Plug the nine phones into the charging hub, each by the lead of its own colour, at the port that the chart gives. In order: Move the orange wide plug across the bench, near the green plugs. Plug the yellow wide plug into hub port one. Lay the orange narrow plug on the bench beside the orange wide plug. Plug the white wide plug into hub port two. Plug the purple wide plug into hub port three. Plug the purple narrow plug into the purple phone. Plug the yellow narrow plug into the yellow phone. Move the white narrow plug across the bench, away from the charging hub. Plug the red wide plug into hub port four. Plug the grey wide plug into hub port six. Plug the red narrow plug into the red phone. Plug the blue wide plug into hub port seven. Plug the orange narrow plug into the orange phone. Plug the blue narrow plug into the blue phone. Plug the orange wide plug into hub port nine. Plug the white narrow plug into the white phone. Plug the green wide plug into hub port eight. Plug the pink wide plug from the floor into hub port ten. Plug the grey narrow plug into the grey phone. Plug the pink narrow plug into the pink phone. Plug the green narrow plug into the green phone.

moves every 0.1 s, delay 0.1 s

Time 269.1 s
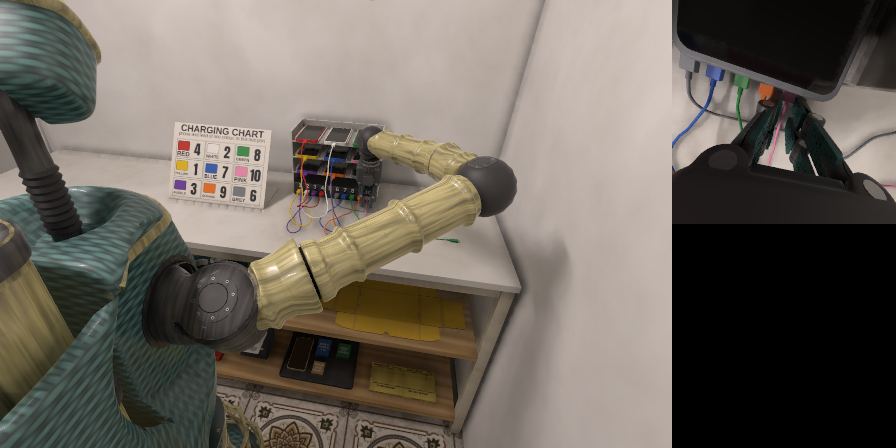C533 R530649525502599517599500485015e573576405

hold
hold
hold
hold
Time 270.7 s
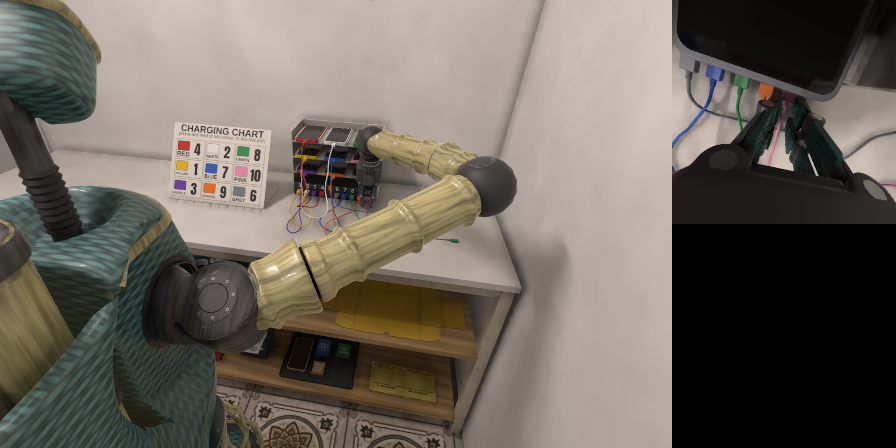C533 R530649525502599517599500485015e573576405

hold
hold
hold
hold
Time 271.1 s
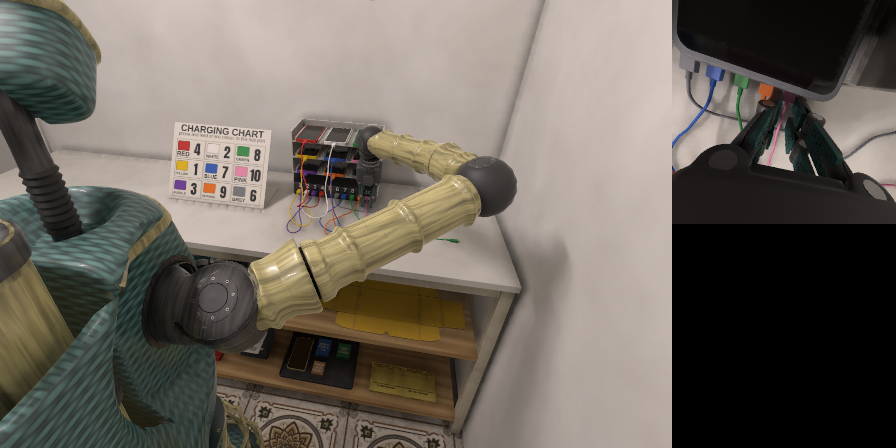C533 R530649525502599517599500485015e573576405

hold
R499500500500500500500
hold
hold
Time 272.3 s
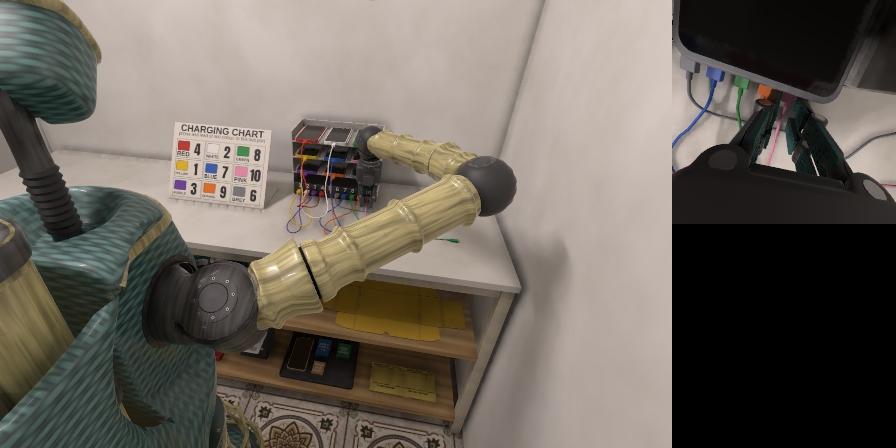C533 R530649525502599516599500486020e573575405

R498485495
R500483492
R506483490500502500500
R516484490500505500528
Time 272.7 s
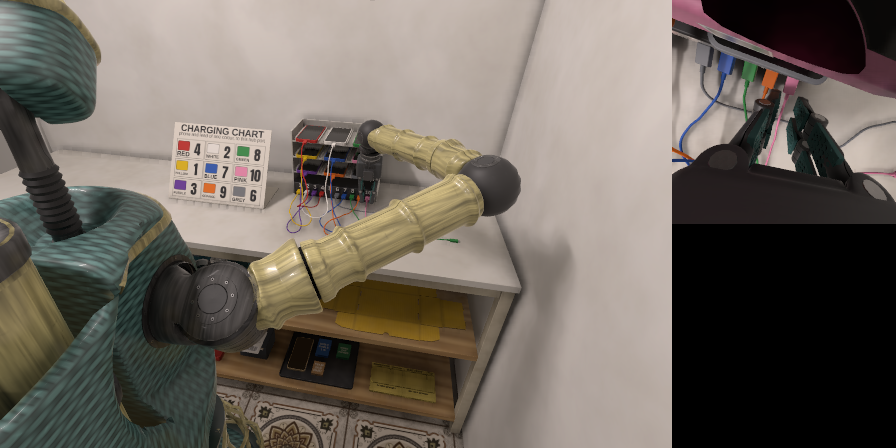C533 R531642522502599517599500485020e574574401

R530485494499511500500
R541487499498519500500
R549491503498526500500
R552494506498530500500
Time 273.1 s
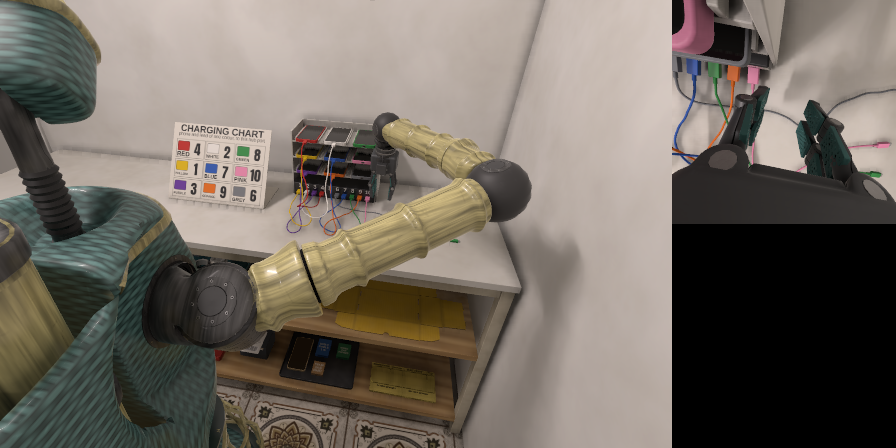C533 R548637520506599514591500459048e575573396

R551496506498532501500
R549497506498534501500
R547499504498534501500
R547500503498533501500
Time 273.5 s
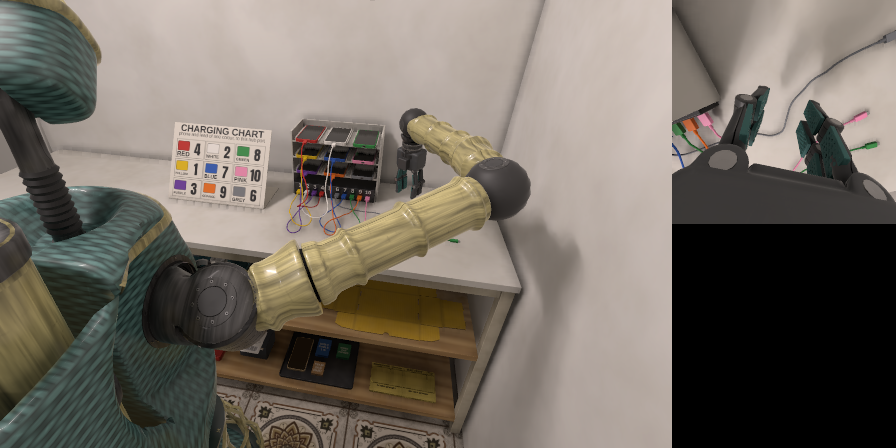C533 R570636522508599507561501420048e575573398

R549501504498534501500
R551503506499534502500
R552506506500531502500
R551509505500528501500
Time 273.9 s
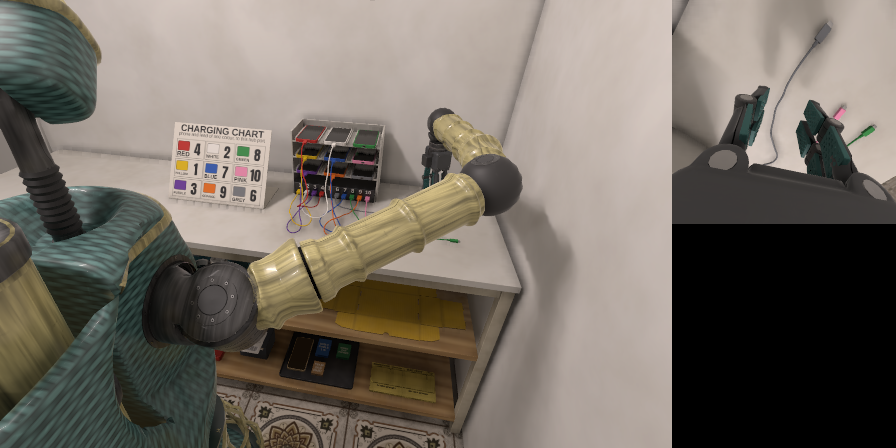C533 R592637523506600501515500401048e573574403

R544512504500523500500
R533515504500516500500
R520517502500508500500
R510515501501503499500
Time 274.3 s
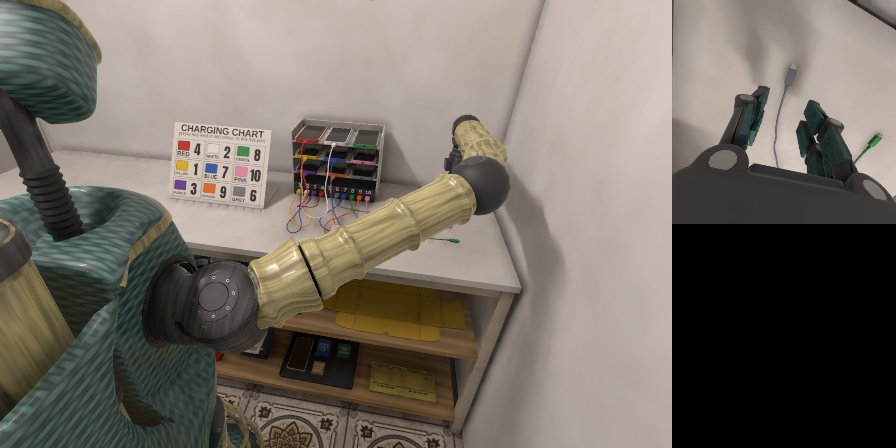C533 R608644524504600499490500401048e571578409

R503508500
hold
hold
hold
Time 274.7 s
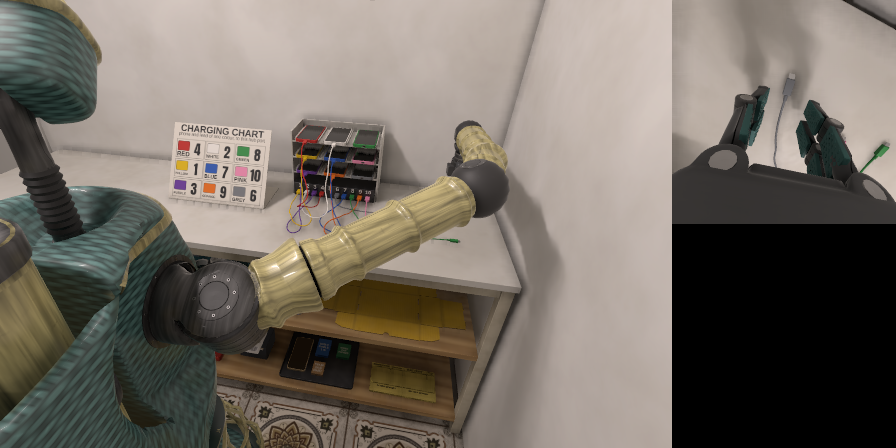C533 R609646524505600500489500401048e572579409

R500502500500502500472
R500505500500503500500
R500508501500503500500
R500510500
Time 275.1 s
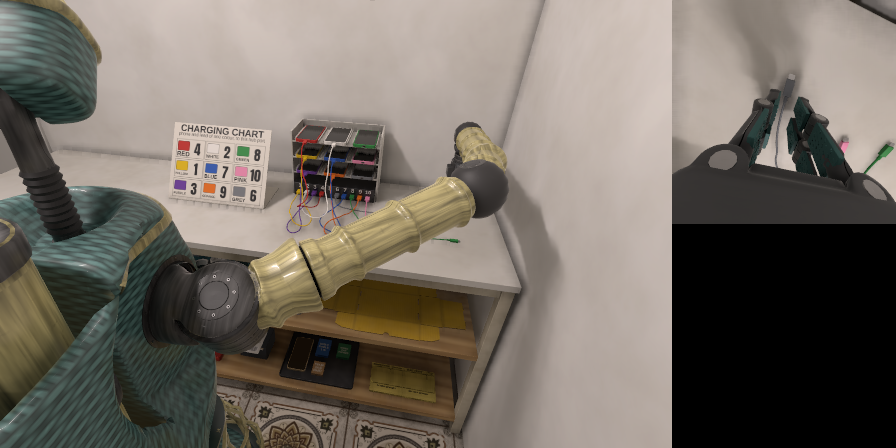C533 R609648524505600500486500401020e572579409

R499510500
R499509500
R499507500
R499505499500500500488
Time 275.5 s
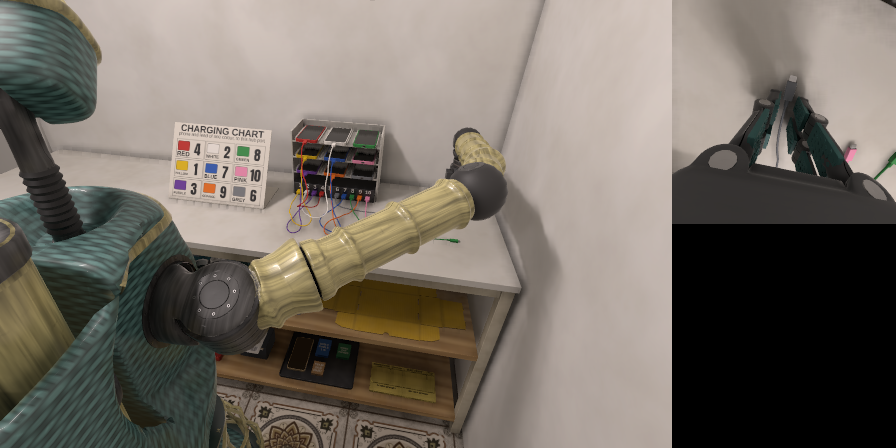C533 R609653524505600500485500401020e572581410

R499502499
hold
hold
R499499500
R496490499
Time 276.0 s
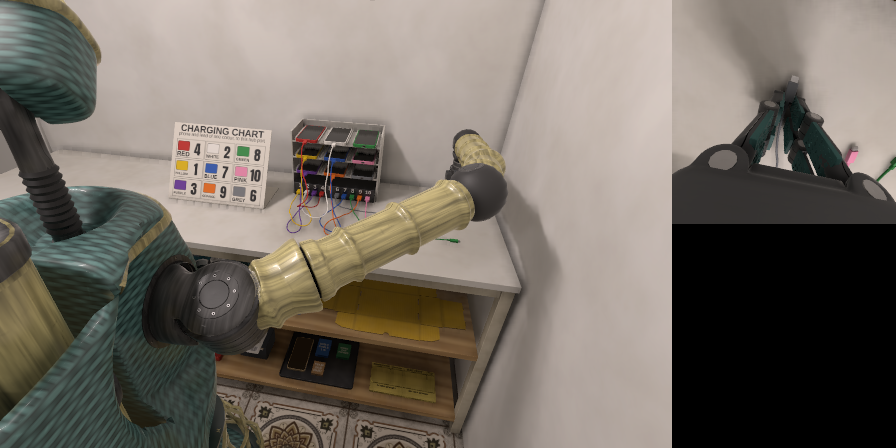C533 R609653524505600500485500401012e572581410

R492480498500498499490
R481472494500493499500
R469471491500487500500
R461474488500482500500
